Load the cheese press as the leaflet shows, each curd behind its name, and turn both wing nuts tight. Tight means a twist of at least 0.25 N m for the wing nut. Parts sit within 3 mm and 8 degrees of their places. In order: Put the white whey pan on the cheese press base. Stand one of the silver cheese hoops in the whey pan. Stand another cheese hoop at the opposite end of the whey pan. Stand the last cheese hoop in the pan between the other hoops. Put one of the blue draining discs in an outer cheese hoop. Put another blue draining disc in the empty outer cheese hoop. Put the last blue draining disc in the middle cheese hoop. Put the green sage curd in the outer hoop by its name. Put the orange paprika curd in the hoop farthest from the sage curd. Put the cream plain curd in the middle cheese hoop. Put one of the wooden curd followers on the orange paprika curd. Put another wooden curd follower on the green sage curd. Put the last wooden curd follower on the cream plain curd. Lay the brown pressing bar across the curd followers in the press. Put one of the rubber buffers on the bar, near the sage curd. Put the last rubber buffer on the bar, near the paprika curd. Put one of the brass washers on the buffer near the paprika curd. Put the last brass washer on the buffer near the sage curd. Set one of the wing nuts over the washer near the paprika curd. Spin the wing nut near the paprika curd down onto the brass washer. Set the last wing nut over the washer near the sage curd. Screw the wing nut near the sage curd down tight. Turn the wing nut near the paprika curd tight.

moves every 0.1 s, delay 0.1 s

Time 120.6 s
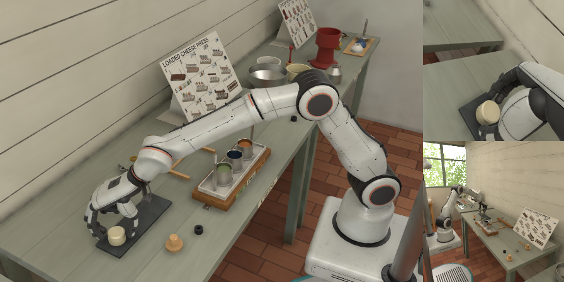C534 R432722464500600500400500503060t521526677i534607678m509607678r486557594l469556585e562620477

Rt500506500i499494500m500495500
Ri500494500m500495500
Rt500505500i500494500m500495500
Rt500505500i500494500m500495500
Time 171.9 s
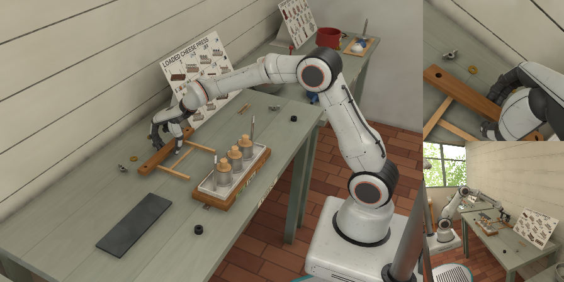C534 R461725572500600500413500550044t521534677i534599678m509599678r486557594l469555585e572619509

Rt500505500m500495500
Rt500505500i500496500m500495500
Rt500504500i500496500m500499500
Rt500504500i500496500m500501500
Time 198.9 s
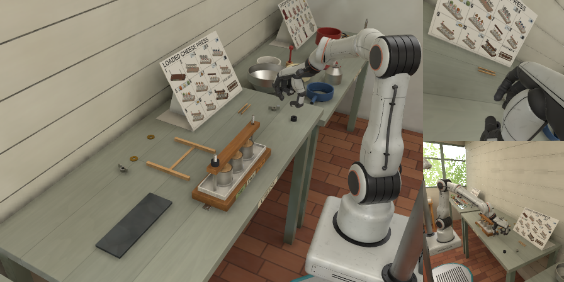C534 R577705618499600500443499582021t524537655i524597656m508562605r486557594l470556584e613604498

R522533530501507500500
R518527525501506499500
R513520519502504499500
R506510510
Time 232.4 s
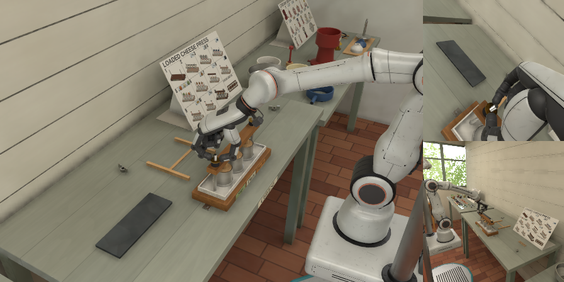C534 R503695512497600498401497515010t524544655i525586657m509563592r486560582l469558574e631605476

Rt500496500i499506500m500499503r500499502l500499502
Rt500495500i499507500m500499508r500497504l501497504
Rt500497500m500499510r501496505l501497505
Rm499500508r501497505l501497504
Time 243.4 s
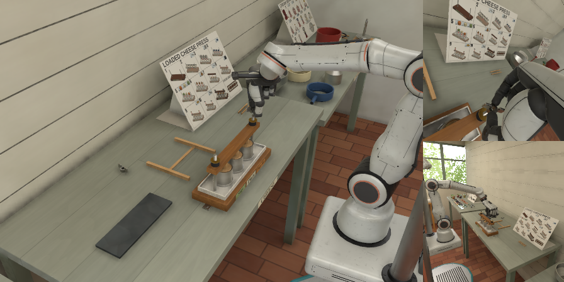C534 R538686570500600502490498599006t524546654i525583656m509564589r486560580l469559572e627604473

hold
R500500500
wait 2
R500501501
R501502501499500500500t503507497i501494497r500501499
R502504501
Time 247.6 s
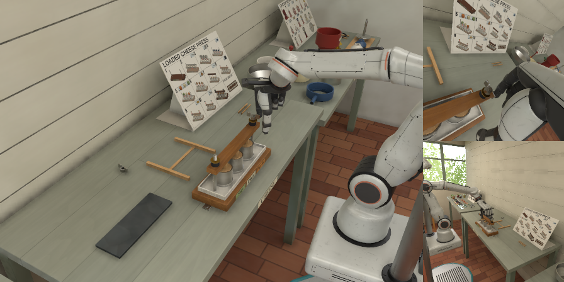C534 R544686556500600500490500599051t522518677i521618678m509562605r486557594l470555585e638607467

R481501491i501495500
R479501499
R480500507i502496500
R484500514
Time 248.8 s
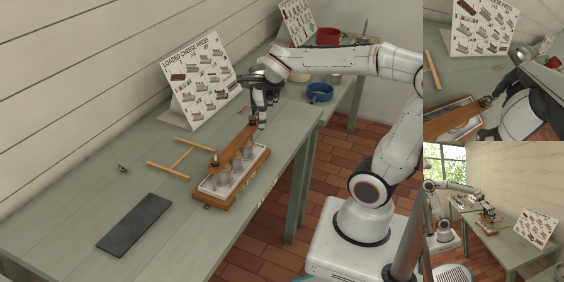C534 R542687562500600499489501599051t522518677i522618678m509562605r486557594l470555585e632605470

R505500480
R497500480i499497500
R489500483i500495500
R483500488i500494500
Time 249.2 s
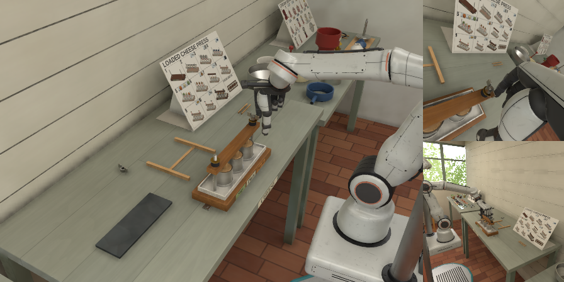C534 R543687554500600500490500599052t521518677i520621678m509562605r486557594l470555585e638607468

R480501497i501493500
R478501505i502495500
R482501513i503497500
R489500519
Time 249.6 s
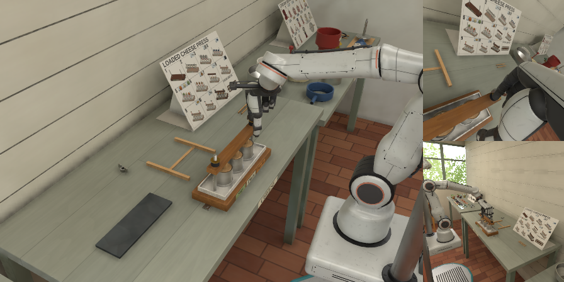C534 R535687554501600500490500600048t521518677i520611678m509562605r486557594l470555585e634605472

R499500521i502503500
R507500520i501505500
R514500515i500506501
R519500509i499506501
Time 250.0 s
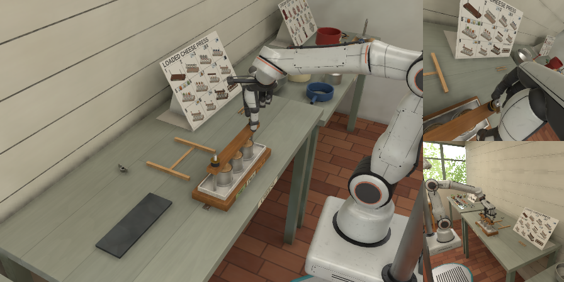C534 R535687562501600499489501599047t522518677i523611678m509562605r486557594l470555585e628604474

R521499500i498505500
R521500492
R515500485i498501500
R508500481i498498500
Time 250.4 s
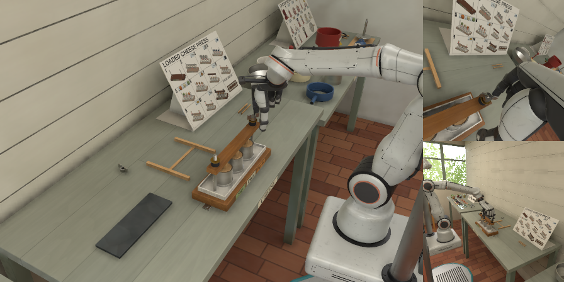C534 R543687561500600500489500599051t521518677i522619678m509562605r486557594l470555585e633606469

R499500480
R492500482i499494500
R484500487i500493500
R480500494i501493500
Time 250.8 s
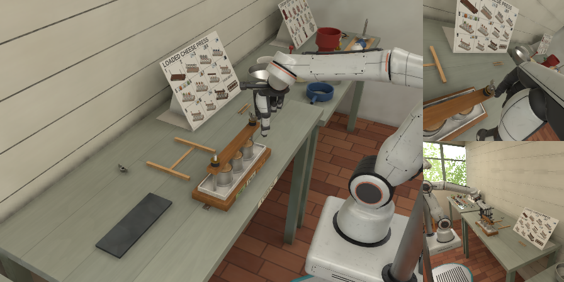C534 R542687553500600501490500599052t521518677i519619678m509562605r486557594l470555585e639607468

R479500503i502494500
R481501511i503497500
R488501518
R496500521i502503500
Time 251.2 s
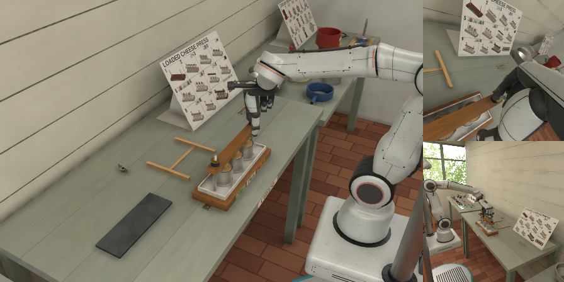C534 R534687555501600500490500600047t522518677i521610678m509562605r486557594l470555585e632605473

R505500520i501505500
R512500517i500506500
R518500510i499506500
R522500503i499505500
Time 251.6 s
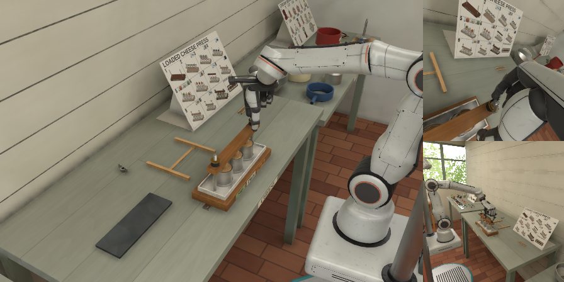C534 R535687562501600499489501599048t522518677i523612678m509562605r486557594l470555585e628604474

R522500494i498505500
R517499487
R509499481i498499500
R501500479
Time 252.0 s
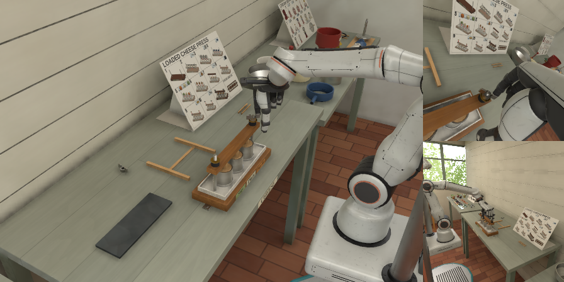C534 R544687560500600500489500599052t521518677i521620678m509562605r486557594l470555585e635606468

R493500482i500495501
R486500486i501494501
R481501493i501492501
R478501500i502493500
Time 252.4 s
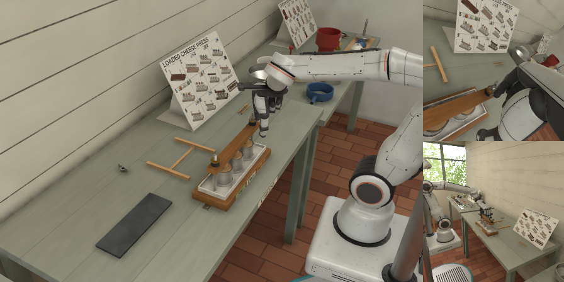C534 R540687553500600500490500600051t521518677i519617678m509562605r486557594l470555585e638607469

R480501509
R485500516i502499500
R494500520i502502500
R501500521i501504500
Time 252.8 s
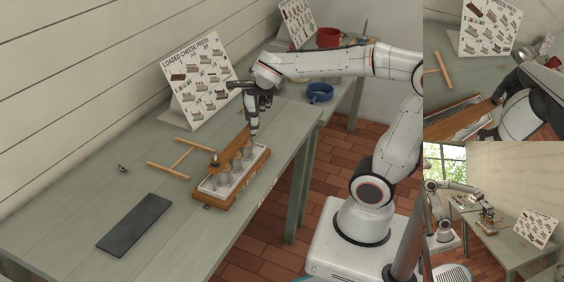C534 R533688557501600500490500599046t522518677i522609678m509562605r486557594l470555585e630605474

R504500513i500506500
R502500505i500507500
Ri500506500
Ri499506500
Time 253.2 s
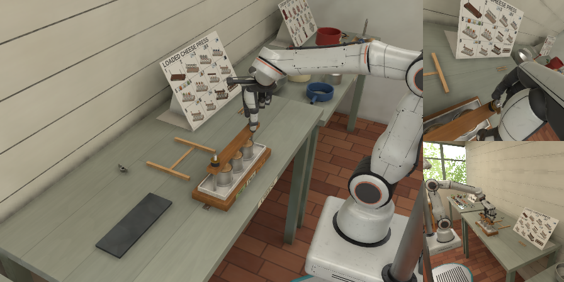C534 R534688561501600499489501599048t522518677i523613678m509562605r486557594l470555585e628604474

R500498501t500502499i499499496
R497492500500498500500t500507492i499491485
R491486499500496500500t501512483i501487479
R478492497500490500500t501508484i502489484
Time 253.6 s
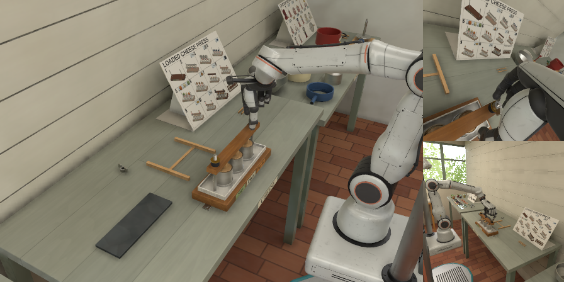C534 R533686561501600500487500599039t522524672i522606668m509562605r486557594l470555585e628604474

R467504496500484500500t500502492i501495493
R460511495500482501500t501505493i500497499
R460511495500482501500i500496500
R460510495500481502500t501504496
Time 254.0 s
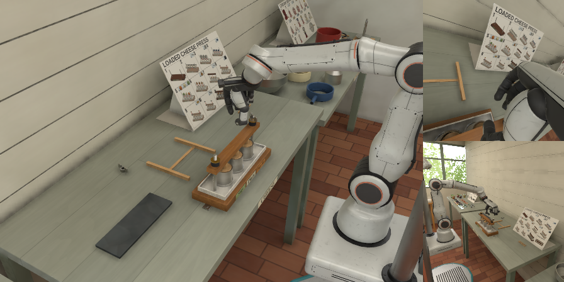C534 R518687559501600500466501594026t523532657i524598656m509562605r486557594l470555585e622603478

R460511495500481502500t500502499
R461511495500482502500
R461511495500481502500
R460511496500481502500t501503499i501497499m500500499r500500498l501500499
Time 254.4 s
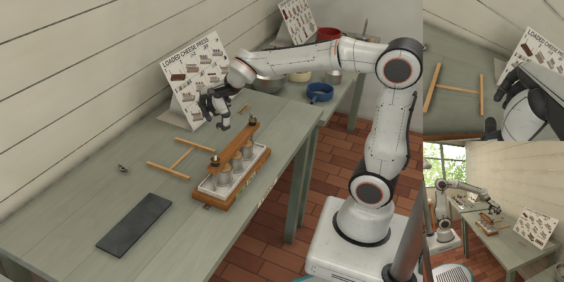C534 R501692557502600500441501581022t523535655i524595656m509562605r486557594l470555585e613603484

R460511496500481503500t501502500i500499500m500500501r499500500l501500500
R460511495500481503500t500502500i500499500m499500500
R460510495500481503500t500501500i499502500m500500501r500500501
R461511495499482502500i500501500
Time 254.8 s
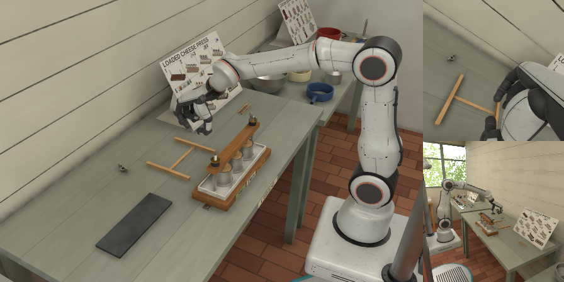C534 R483697555501600501420501561019t524537655i524594656m509562605r486557594l470555585e601604490

R461512496499482502500
R461513496500482503500
R461513495500481503500
R461514495499481502500
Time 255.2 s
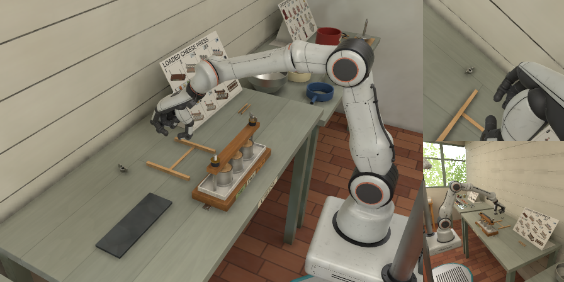C534 R468702554501600501408501540019t524538654i524595656m509562606r486557594l470555585e587609497

R460515495499481502500
R461516495499482503500
R462515495499482503500
R461516495499482503500
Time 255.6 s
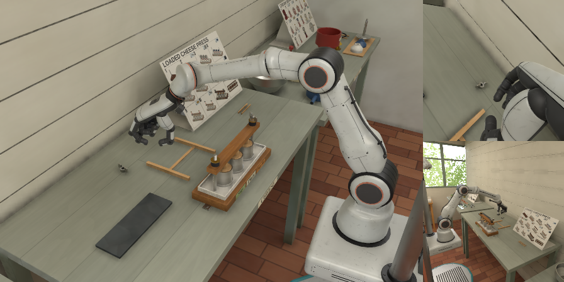C534 R449709552500600500400500509019t524538654i524595656m509562606r486557594l470555585e572617505

R461516495499482502500
R462516495499482502500
R462515496499482502500
R467514496499484502500
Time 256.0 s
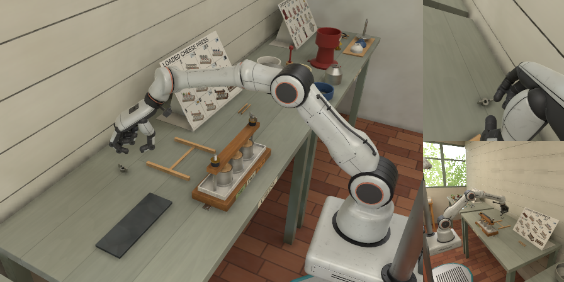C534 R432716550500600500402500482019t524538654i524595656m509562606r486557594l470555585e556632512

R473512497499487502500
R484507498499492502500
hold
hold
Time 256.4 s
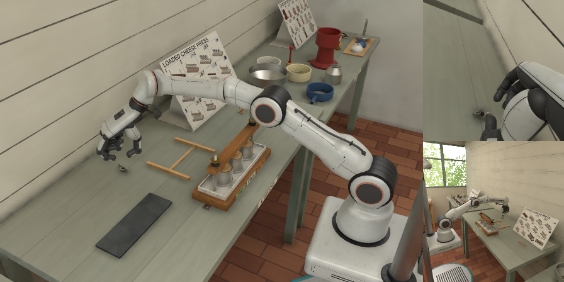C534 R422721548499600499406499466019t524538654i524595656m509562606r486557594l470555585e544651518

hold
hold
hold
hold
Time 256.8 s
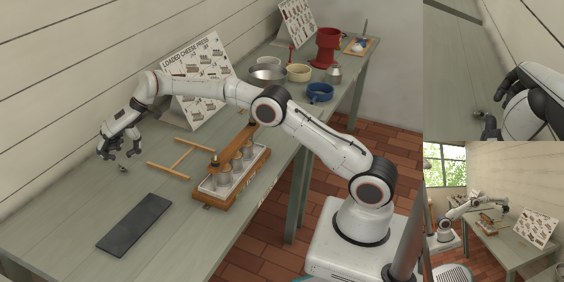C534 R422721549498600499406498466019t524538654i524595656m509562606r486557594l470555585e545651518

hold
R502498500
hold
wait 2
R501506499
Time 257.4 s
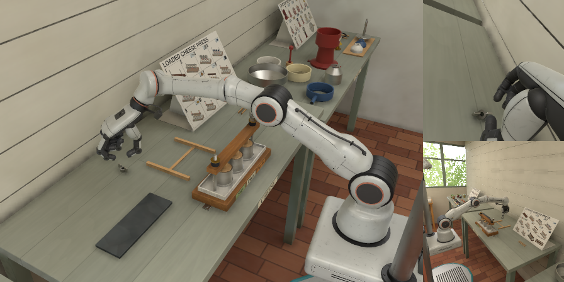C534 R422721549498600499406498466019t524538654i524595656m509562606r486557594l470555585e545651518

R501513498
R501514499
R501512500
R501515500
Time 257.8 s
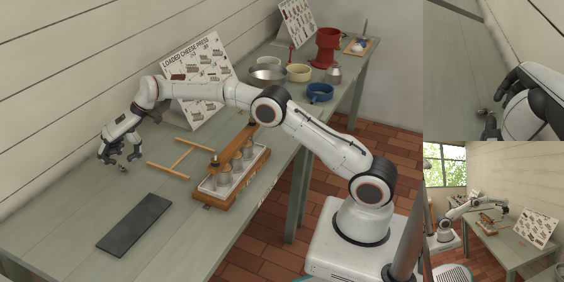C534 R422726548499600499406498466019t524538654i524595656m509562606r486557594l470555585e544651518

R501519500
R501516499
R501510500
hold
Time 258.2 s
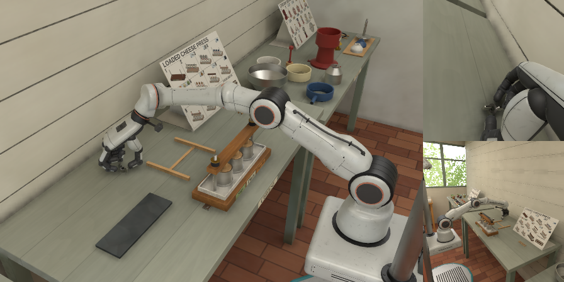C534 R422733548499600499406498466019t524538654i524595656m509562606r486557594l470555585e544653518

R502500500
hold
R501499500
Rt500502500i500497500
